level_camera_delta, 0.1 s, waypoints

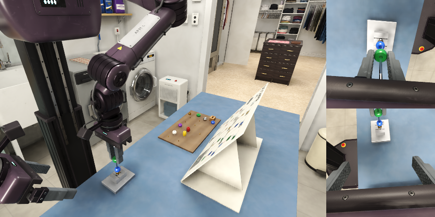R -250 349 298, 39 74 55, 81 0 -58, 110. L -148 408 440, 0 100 0, -81 0 59, 22. Base. Camera 510, 0 47 88, 100 0 0

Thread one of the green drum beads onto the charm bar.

R500500500 L499513499500499500498 B500500500
